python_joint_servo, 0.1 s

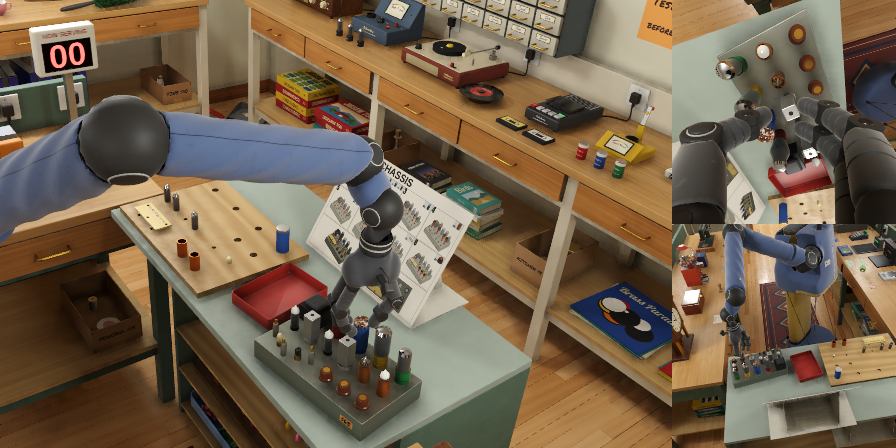R joints 35 135 -71 89 -62 40 -51, 125 -1004 189, 5 5 -100, -36 93 3, 27, tips 0 -25 176, 15 24 178, -15 24 178. Torso joints 605. Base. Camera -1025 -982 1127, 85 3 -53, 8 -99 6
arm.servo_j([0.605, 2.354, -1.236, 1.555, -1.090, 0.699, -0.885])
arm.gripper.move(0.027)
arm.move_thumb(0.000, -0.025, 0.176)
arm.move_index(0.015, 0.024, 0.178)
arm.move_middle(-0.015, 0.024, 0.178)
torso.move(0.605)
base.move(0.000, 0.000, 0.000)

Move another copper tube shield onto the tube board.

arm.servo_j([0.589, 2.320, -1.293, 1.453, -1.077, 0.727, -0.927])
arm.move_middle(-0.015, 0.023, 0.177)
